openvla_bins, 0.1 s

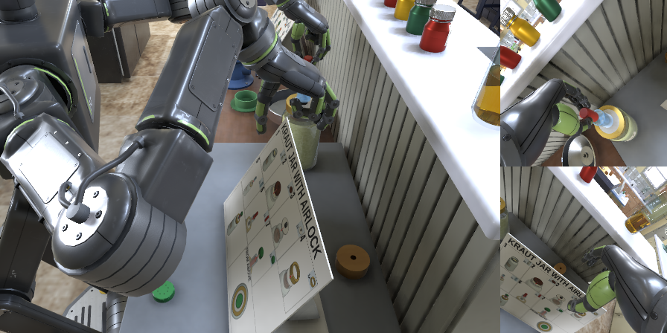R 66 -69 620, -1 77 64, 98 -13 17, 80, tips 15 -1 124, 24 94 126, 6 94 125, -10 40 66, -21 39 59. L 143 -267 967, 0 76 65, -99 -11 13, 16, tips 15 -31 124, 24 -61 125, 6 -63 125, -10 -43 56, -22 -42 51. Base. Camera 1540, 0 -77 -64

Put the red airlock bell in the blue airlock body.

128 128 128 128 128 128 212 128 128 128 128 128 128 128 128 128 128 128 128 128 128 128 127 129 128 126 127 129 2 128 128 128 128 128 128 128 128 128 128 128 128 128 128 128 128 128 128
